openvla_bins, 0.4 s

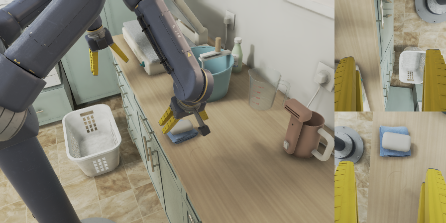R 53 32 905, -5 42 91, 93 -31 19, 110. L -233 -184 1134, 21 72 66, -87 44 -21, 108. Camera 740, -7 -78 -63

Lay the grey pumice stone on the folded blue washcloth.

131 133 64 128 128 128 255 128 128 128 128 128 128 250
